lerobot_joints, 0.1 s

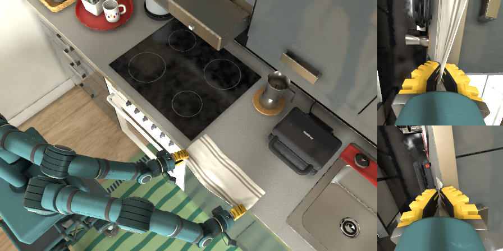R joints 54 47 -6 84 123 53 112, 551 -684 914, 95 -22 -21, -20 4 -98, 0. L joints -76 91 -35 76 67 -36 74, 553 -366 914, 94 -28 -21, -20 6 -98, 0. Torso joints 97. Camera 170 -710 2226, 34 30 -89, 71 -71 3
{"right_j1.pos": 53.8, "right_j2.pos": 47.1, "right_j3.pos": -5.9, "right_j4.pos": 84.2, "right_j5.pos": 123.5, "right_j6.pos": 52.9, "right_j7.pos": 112.4, "right_grip.pos": 0, "left_j1.pos": -76.5, "left_j2.pos": 91.0, "left_j3.pos": -35.3, "left_j4.pos": 76.4, "left_j5.pos": 67.2, "left_j6.pos": -35.8, "left_j7.pos": 73.6, "left_grip.pos": 0, "t1.pos": 97.5}

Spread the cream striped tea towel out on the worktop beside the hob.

{"right_j1.pos": 53.8, "right_j2.pos": 47.1, "right_j3.pos": -5.9, "right_j4.pos": 84.2, "right_j5.pos": 123.5, "right_j6.pos": 52.9, "right_j7.pos": 112.4, "right_grip.pos": 0, "left_j1.pos": -76.5, "left_j2.pos": 91.0, "left_j3.pos": -35.3, "left_j4.pos": 76.4, "left_j5.pos": 67.2, "left_j6.pos": -35.8, "left_j7.pos": 73.6, "left_grip.pos": 0, "t1.pos": 97.5}
